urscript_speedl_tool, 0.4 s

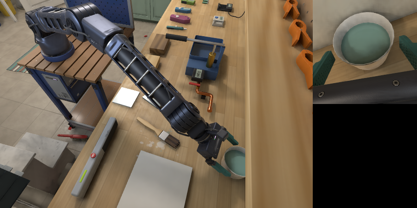R 247 579 212, 74 56 -37, -46 0 -89, 110. Camera 637, -1 79 61, 100 1 0

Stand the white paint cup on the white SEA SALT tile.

speedl(in_tool([-0.002, 0.003, 0.077, 0.00, 0.00, 0.00]), a=5)
rq_move(0)
